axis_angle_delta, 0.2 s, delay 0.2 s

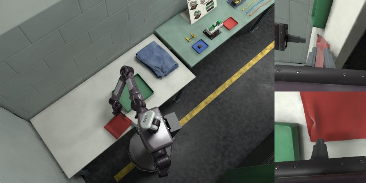R 217 -347 79, 0 1 -100, 90 43 0, 0. L 122 -216 30, 39 -90 -17, -20 10 -98, 18. Base. Camera 298 264 2206, -14 -33 -93, -93 38 1

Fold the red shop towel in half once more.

right position: 0.0 0.0 0.0; gripper: 0.0
left position: -0.7 1.8 0.2
base: 0.0 0.0 0.0
